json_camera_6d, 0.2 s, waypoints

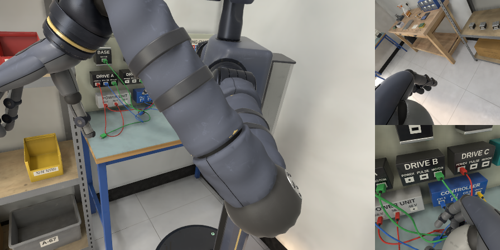R -233 -183 1331, -71 61 34, 2 -46 89, 19, tips 15 23 124, 15 71 125, 6 43 74, -10 40 66, -22 39 60. L -205 4 354, -9 88 46, 100 7 7, 96, tips 15 12 123, 21 -106 124, 4 -106 125, -13 -107 122, -28 -104 102. Base. Camera 666, 9 -88 -46
{"right": {"position": [-0.233, -0.183, 1.331], "rotation": [-0.701, -0.639, -0.318, 0.020, -0.463, 0.886], "gripper": 0.019, "thumb": [0.015, 0.023, 0.124], "index": [0.015, 0.071, 0.125], "middle": [0.006, 0.043, 0.074], "ring": [-0.010, 0.040, 0.066], "little": [-0.022, 0.039, 0.060]}, "left": {"position": [-0.205, 0.004, 0.354], "rotation": [-0.027, -0.464, 0.886, 0.995, 0.068, 0.066], "gripper": 0.096, "thumb": [0.015, 0.012, 0.123], "index": [0.021, -0.106, 0.124], "middle": [0.004, -0.106, 0.125], "ring": [-0.013, -0.107, 0.122], "little": [-0.028, -0.104, 0.102]}, "base": [0.000, 0.000, 0.000]}

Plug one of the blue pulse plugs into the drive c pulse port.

{"right": {"position": [-0.190, -0.193, 1.361], "rotation": [-0.697, -0.600, -0.392, -0.094, -0.465, 0.880], "gripper": 0.019, "thumb": [0.015, 0.023, 0.125], "index": [0.015, 0.071, 0.126], "middle": [0.006, 0.043, 0.074], "ring": [-0.010, 0.040, 0.066], "little": [-0.021, 0.039, 0.060]}, "left": {"position": [-0.205, 0.005, 0.354], "rotation": [-0.028, -0.464, 0.886, 0.995, 0.068, 0.067], "gripper": 0.096, "thumb": [0.015, 0.012, 0.123], "index": [0.021, -0.106, 0.124], "middle": [0.004, -0.106, 0.125], "ring": [-0.013, -0.107, 0.122], "little": [-0.028, -0.104, 0.102]}, "base": [0.000, 0.000, 0.000]}
